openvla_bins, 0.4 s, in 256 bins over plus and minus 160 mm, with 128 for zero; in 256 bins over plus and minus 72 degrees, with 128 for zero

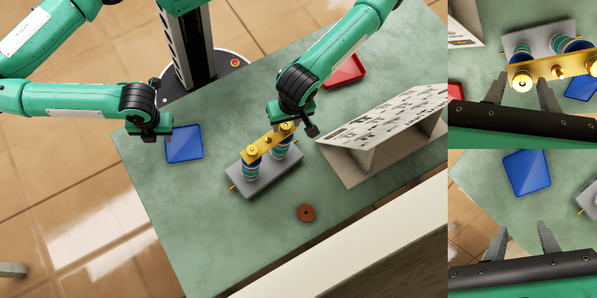R -181 -30 1001, 4 35 94, 100 0 -5, 47. L 168 -66 986, 4 35 93, -97 25 -5, 48. Base. Camera 1155, -5 -36 -93

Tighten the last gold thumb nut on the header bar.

128 128 128 128 128 128 110 128 128 128 125 111 83 112 128 128 128
